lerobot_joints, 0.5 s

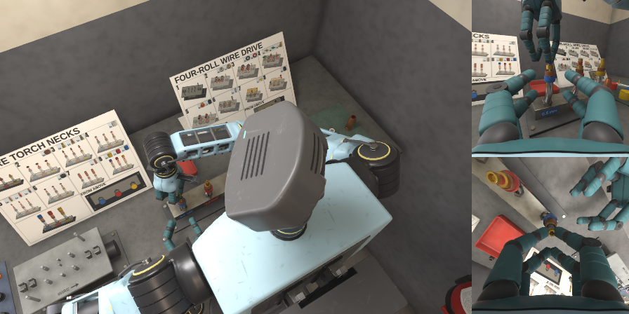R joints 62 -9 -74 82 -120 102 127, 370 137 166, -2 5 -100, -72 69 5, 4, tips 18 -8 131, 19 12 131, -19 6 130, -19 -4 130. L joints 29 55 -121 112 -101 -91 -141, 290 152 120, 90 -38 22, -39 -92 0, 42, tips 19 29 131, 19 -30 132, -19 -29 131, -19 29 131. Torso joints 780. Base. Camera -88 165 1079, 45 -23 -86, -49 -87 -2
{"right_j1.pos": 61.9, "right_j2.pos": -8.5, "right_j3.pos": -73.6, "right_j4.pos": 82.2, "right_j5.pos": -120.1, "right_j6.pos": 101.6, "right_j7.pos": 126.5, "right_grip.pos": 4, "right_thumb_x.pos": 18.4, "right_thumb_y.pos": -8.4, "right_thumb_z.pos": 130.8, "right_index_x.pos": 18.6, "right_index_y.pos": 11.8, "right_index_z.pos": 130.8, "right_middle_x.pos": -18.6, "right_middle_y.pos": 6.3, "right_middle_z.pos": 130.3, "right_ring_x.pos": -18.6, "right_ring_y.pos": -4.3, "right_ring_z.pos": 130.0, "left_j1.pos": 29.2, "left_j2.pos": 55.4, "left_j3.pos": -120.6, "left_j4.pos": 111.6, "left_j5.pos": -101.2, "left_j6.pos": -91.3, "left_j7.pos": -140.7, "left_grip.pos": 38, "left_thumb_x.pos": 18.6, "left_thumb_y.pos": 28.8, "left_thumb_z.pos": 131.1, "left_index_x.pos": 18.6, "left_index_y.pos": -29.6, "left_index_z.pos": 131.5, "left_middle_x.pos": -18.6, "left_middle_y.pos": -28.6, "left_middle_z.pos": 131.4, "left_ring_x.pos": -18.6, "left_ring_y.pos": 28.9, "left_ring_z.pos": 131.1, "t1.pos": 779.6, "forward.pos": 0.0, "left.pos": 0.0, "turn_left.pos": 0.0}

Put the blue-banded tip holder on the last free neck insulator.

{"right_j1.pos": 59.4, "right_j2.pos": -7.6, "right_j3.pos": -71.8, "right_j4.pos": 84.2, "right_j5.pos": -123.9, "right_j6.pos": 103.0, "right_j7.pos": 147.6, "right_grip.pos": 0, "right_thumb_x.pos": 18.5, "right_thumb_y.pos": 2.2, "right_thumb_z.pos": 126.3, "right_index_x.pos": 18.6, "right_index_y.pos": -9.4, "right_index_z.pos": 120.1, "right_middle_x.pos": -18.6, "right_middle_y.pos": -10.7, "right_middle_z.pos": 121.2, "right_ring_x.pos": -18.6, "right_ring_y.pos": 11.7, "right_ring_z.pos": 120.9, "left_j1.pos": 29.2, "left_j2.pos": 55.4, "left_j3.pos": -120.6, "left_j4.pos": 111.6, "left_j5.pos": -101.2, "left_j6.pos": -91.3, "left_j7.pos": -140.8, "left_grip.pos": 38, "left_thumb_x.pos": 18.6, "left_thumb_y.pos": 28.8, "left_thumb_z.pos": 131.1, "left_index_x.pos": 18.6, "left_index_y.pos": -29.2, "left_index_z.pos": 131.5, "left_middle_x.pos": -18.6, "left_middle_y.pos": -28.4, "left_middle_z.pos": 131.1, "left_ring_x.pos": -18.6, "left_ring_y.pos": 29.2, "left_ring_z.pos": 131.1, "t1.pos": 779.5, "forward.pos": 0.0, "left.pos": -0.1, "turn_left.pos": 0.0}
